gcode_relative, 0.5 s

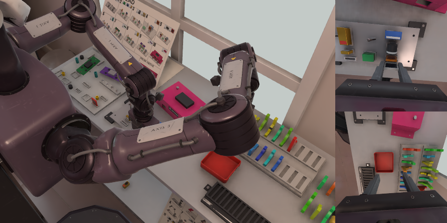R 524 -311 203, 0 1 -100, 99 13 0, 60. L 375 -56 48, 1 1 -100, 1 -100 -1, 35. Base. Camera -72 -594 1038, 46 44 -77, 69 -73 0

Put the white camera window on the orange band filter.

T2 G91 G1 X0.4 Y1.9 Z-1.5 A-0.6 B0.4 C0.0 S0.0
